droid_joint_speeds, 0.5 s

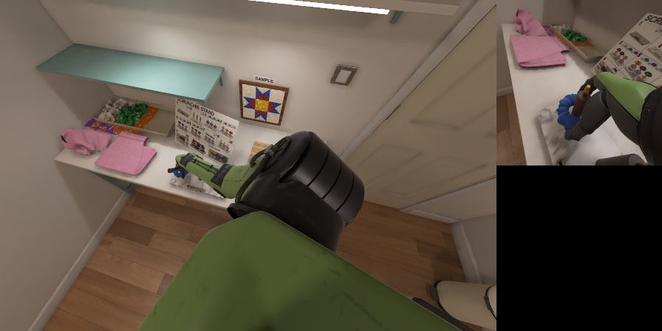R joints 28 7 38 -25 39, 629 -229 839, 18 27 -95, 84 -55 0, 80, tips 15 -1 125, 23 94 125, 6 95 125, -10 43 56. Torso joints 902. Base. Head -58 60. Camera 85 -57 1640, 26 -42 -87, -85 -53 0

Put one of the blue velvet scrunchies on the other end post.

[0.00, 0.00, 0.00, 0.00, 0.00, 0.07, -0.002, -0.033, -0.003, 0.002, 0.024, -0.002, -0.002, 0.023, 0.000, 0.000, 0.000, 0.000, 0.000, 0.000, 0.000, 0.000, 0.00, 0.00]
